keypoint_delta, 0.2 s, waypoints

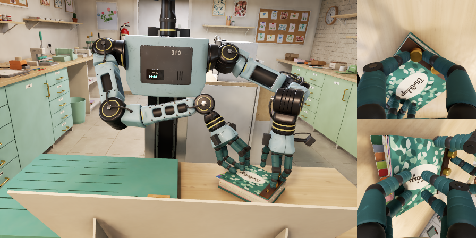R 207 382 667, 51 76 -39, 60 -65 -46, 14, tips 19 -15 131, 19 15 131, -19 15 131, -19 -15 131. L 300 381 627, 0 100 -1, -8 -1 -100, 15, tips 19 15 132, 19 -16 131, -19 -56 131, -19 56 131. Base. Camera 441, 1 33 94, 100 -4 0

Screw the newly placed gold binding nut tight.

R499509500490510507509490492t501484503i500500500m500500500r500482504 L507500512486499524512499481t500495499i500504499m500499500r500501500 B500500500
